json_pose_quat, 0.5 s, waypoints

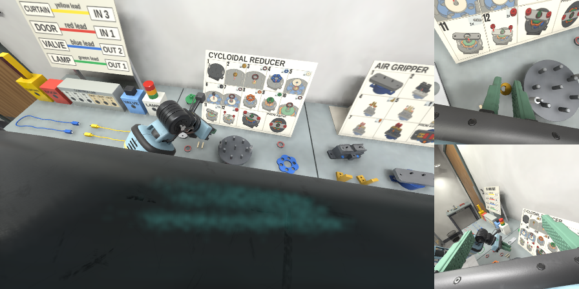R 334 -262 1355, 55 83 -11, 82 -56 -11, 110. L 445 98 952, 50 -37 -79, -59 -81 0, 19. Base. Camera 77 12 1429, 53 9 -84, 17 -99 0
{"right": {"position": [0.334, -0.262, 1.355], "rotation": [0.345, -0.676, -0.315, -0.569], "gripper": 0.110}, "left": {"position": [0.445, 0.098, 0.952], "rotation": [0.103, 0.899, -0.292, 0.311], "gripper": 0.019}, "base": [0.000, 0.000, 0.000]}

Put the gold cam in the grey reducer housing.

{"right": {"position": [0.333, -0.262, 1.355], "rotation": [0.344, -0.676, -0.316, -0.570]}, "left": {"position": [0.422, 0.039, 0.987], "rotation": [0.046, 0.937, -0.126, 0.322], "gripper": 0.000}}
